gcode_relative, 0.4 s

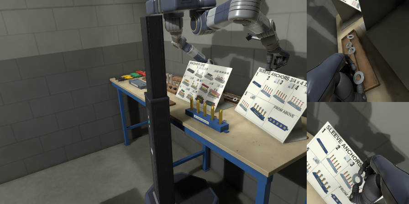R 412 -289 306, 0 0 -100, 97 26 0, 16, tips 17 25 107, 17 67 107, 7 45 64, -10 42 57, -22 41 52. L 441 297 11, 0 0 -100, -30 95 0, 24, tips 16 -19 106, 17 -74 107, 6 -44 74, -10 -40 66, -21 -39 60. Base. Camera -391 -1180 595, 20 91 -35, 97 -24 -8

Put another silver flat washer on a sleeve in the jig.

T1 G91 G1 X0.1 Y-0.3 Z-0.1 A0.0 B0.0 C0.0 S1.5
T2 G91 G1 X0.0 Y0.0 Z0.0 A0.0 B0.0 C0.0 S15.7
T2 M100 (thumb) 0.2 -3.9 -0.2
T2 M100 (index) 0.2 4.8 0.2
